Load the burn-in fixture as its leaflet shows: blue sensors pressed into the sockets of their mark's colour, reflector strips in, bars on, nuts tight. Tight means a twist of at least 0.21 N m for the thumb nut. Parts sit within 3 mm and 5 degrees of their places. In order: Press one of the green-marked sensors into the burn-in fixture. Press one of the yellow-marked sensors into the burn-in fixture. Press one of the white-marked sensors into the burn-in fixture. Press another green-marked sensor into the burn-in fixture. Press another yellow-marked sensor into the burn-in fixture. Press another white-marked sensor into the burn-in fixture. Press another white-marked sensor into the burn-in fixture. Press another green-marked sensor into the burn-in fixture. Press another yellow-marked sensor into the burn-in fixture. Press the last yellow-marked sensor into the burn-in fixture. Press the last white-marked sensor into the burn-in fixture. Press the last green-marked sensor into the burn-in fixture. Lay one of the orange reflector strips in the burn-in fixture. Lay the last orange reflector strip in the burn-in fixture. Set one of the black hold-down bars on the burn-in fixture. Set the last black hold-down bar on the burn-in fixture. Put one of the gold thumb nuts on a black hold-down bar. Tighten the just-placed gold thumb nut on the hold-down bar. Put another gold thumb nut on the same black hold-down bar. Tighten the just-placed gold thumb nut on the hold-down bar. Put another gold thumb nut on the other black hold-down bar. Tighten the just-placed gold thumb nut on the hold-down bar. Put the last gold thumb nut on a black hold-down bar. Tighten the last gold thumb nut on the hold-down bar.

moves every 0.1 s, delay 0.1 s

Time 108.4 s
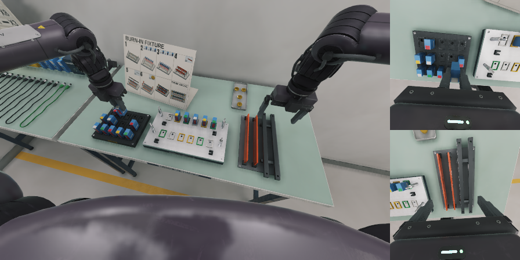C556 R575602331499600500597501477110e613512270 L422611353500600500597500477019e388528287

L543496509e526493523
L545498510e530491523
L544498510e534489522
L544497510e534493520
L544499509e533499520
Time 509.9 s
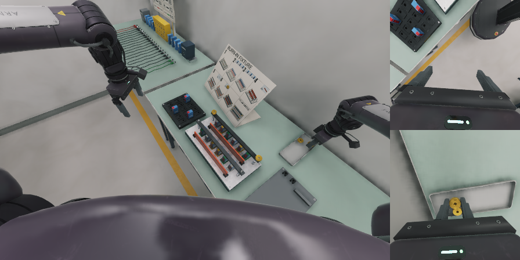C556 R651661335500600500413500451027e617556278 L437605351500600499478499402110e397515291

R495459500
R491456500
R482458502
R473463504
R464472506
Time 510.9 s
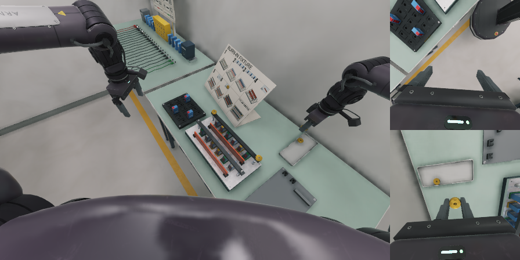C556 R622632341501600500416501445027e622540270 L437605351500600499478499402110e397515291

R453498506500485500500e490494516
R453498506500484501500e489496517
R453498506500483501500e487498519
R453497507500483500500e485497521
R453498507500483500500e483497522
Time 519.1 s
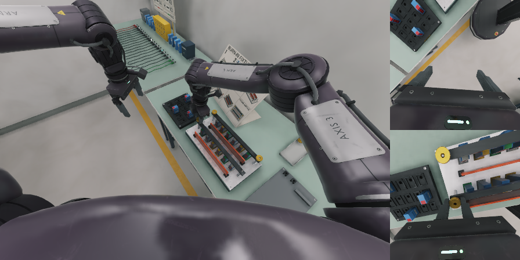C556 R505644361500600501543501410027e552545309 L437605351501600499478499402110e398515290

hold
R502500499
R501500499
hold
R501501498
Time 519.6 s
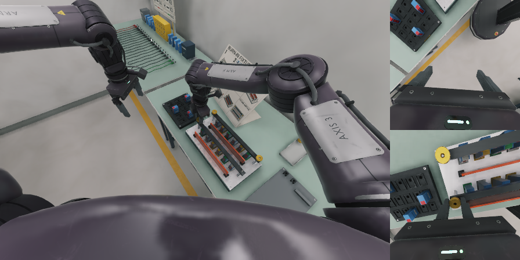C556 R505644361500600501543501410027e552545309 L437605351501600499478499402110e398515290

hold
hold
hold
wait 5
R501499499500508500507
R501499499500518500500
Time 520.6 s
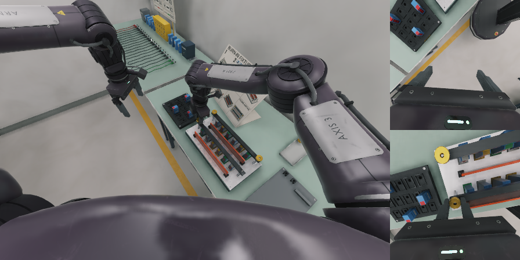C556 R505645361500600501542500409027e551546309 L437605351501600499478499402110e398515290

R501499499500529500500
R501499499500538501500
R501499499501542501500
R501499499501543500500
R501499499500544500500e495507499
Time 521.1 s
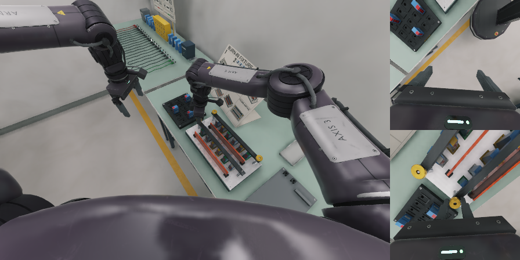C556 R505645361500600501479501402027e553549309 L437605351501600499478499402110e398515290

R501499500500544500500e494503498
R501499500501543500500e495501500
R501499500501543500500e496503500
R502499500500543500500e495502500
R502499500501543500500e496500501
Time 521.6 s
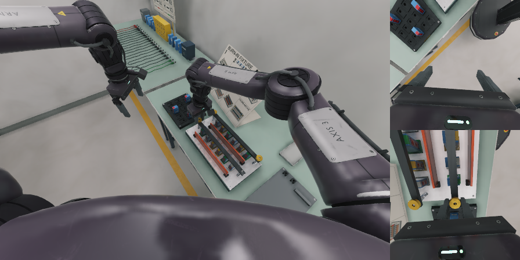C556 R505645361501600500414500449027e552551309 L437605351501600499478499402110e398515291

R502499500501543500500e497501500
R501499500501544500500e495501500
R501499500501544500500e496503500
R502499500501543500500e497502500
R502499500500543500500e495501500
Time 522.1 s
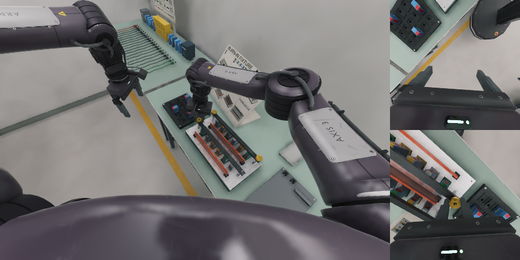C556 R505645361500600500404501528027e552552309 L437605351501600499478499402110e398515291

R502499500500544500500e495501500
R502499500501544500500e495502501
R502499500501543499500e495502500 Le503500503
R502499500500543500500e495500500
R502499500500543500500e496501500
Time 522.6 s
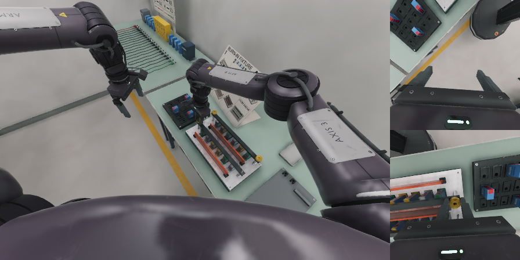C556 R505645361500600499455501590027e552552309 L437606351501600499478499402110e398515291

R502499500500543500500e495500500
R502499500500544500500e496503500
R502499499501544499500e496502500
R502499499501543499500e496501500
R502499499500543500500e496501500
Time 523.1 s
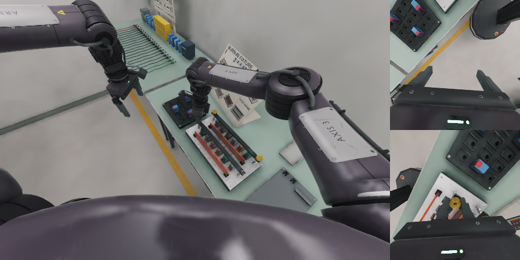C556 R505645361500600499536501593027e553551309 L437605351501600499478499402110e398515290

R502499499500543500500e495500500
R502499499500543500500e495502500
R502500499500543500500e496502500
R502500499501543500500e497502500 Le502500503
R502500499501541500500e498502499
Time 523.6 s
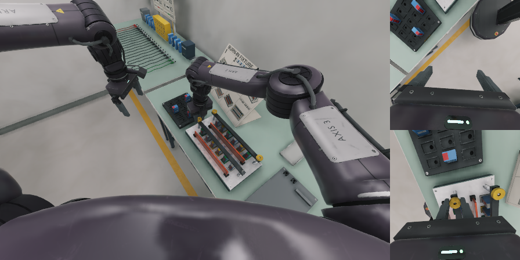C556 R505644361500600499593501537027e553550309 L437604351501600499478499402110e398515290

R502500499500533500500e496502498
R502500499500523500500
R501500499500512500500
hold
hold
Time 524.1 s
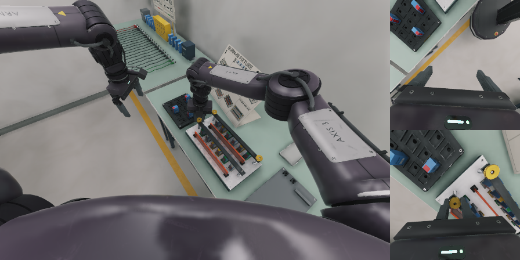C556 R505645361500600500600500492027e553552309 L437605351501600499478499402110e398515291

R501500499500499500514
R502500499500499500510
hold
hold
hold
hold
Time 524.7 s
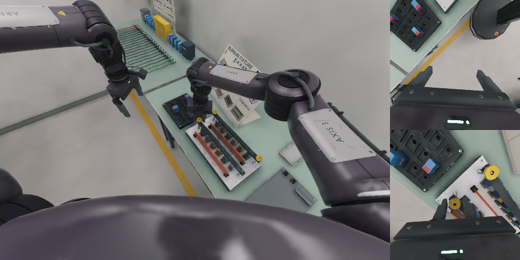C556 R506645361500600500600500493037e553552309 L437605351501600499478499402110e398515290

R500499497501498500500
R501498497501492500500
R501498498500483500500
R501499498500471500500
R501499498500462500500
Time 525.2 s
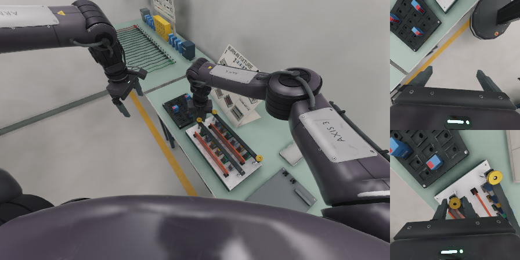C556 R505645361500600500599500512037e553552309 L437605351501600499478499402110e398515290

R501499498500458500500
R501499498500457500500e492490500
R501499498500457500500e491489499
R501499498500458500500e491491499
R501499498500458500500
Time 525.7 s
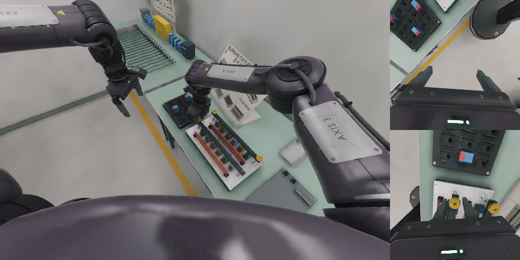C556 R505645361500600500559500580037e551546309 L437605351501600499478499402110e398515290

R502499499500457500500
R502500498500458500500e494498499
R501499498500458500500e496501500
R501499498500458500500e496503500
R502499499500457500500e495502500
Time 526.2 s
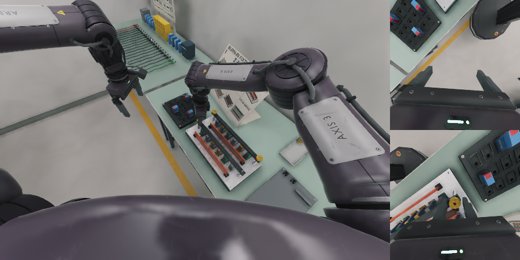C556 R505645361500600499482501598037e550542308 L437605351501600499478499402110e398515290

R502499499500457500500e496503500
R501499498500458500500e497504501
R501499498500457500500e496502500
R502499499500457501500e497502500
R501500498500458500500e497505500
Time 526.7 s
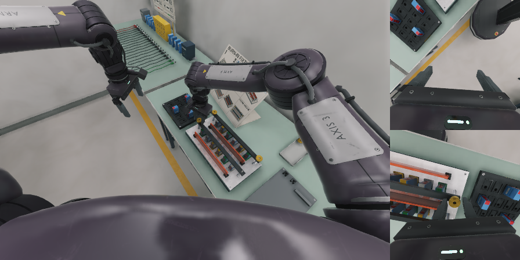C556 R505645361501600500415501553037e549543308 L437605351501600499478499402110e398515290

R502499498500458500500e496501500
R501499497500457500500e497501500
R501498499500457500500e497502501
R501500498500457500500e496504500
R501499499500457500500e497502501
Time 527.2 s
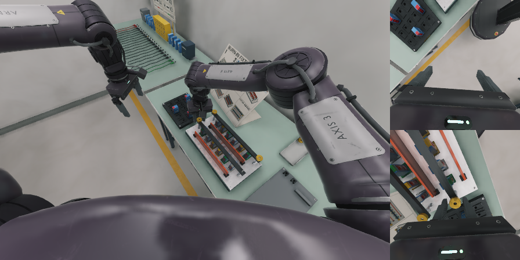C556 R505645361501600500403501474037e549542308 L437605351501600499478499402110e398515290

R502499498500458500500e497502500
R501499498500458500500e498503501
R501499499500457501500e497502500
R501500498500457500500e497503500
R502499498500458500500e497502500
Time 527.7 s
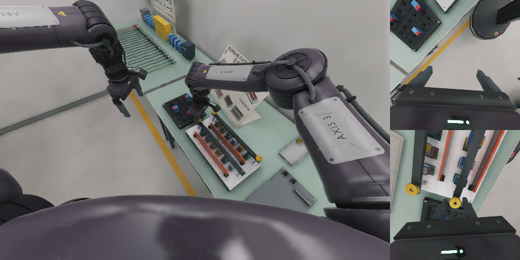C556 R505645361500600500453501412037e550542308 L437605351501600499478499402110e398515290

R501499498500458500500e496502500
R501499499500457500500e495502500
R501500498500459500500e496503500
R501499499500468500500e496503500
R501499499500478500500e496502500
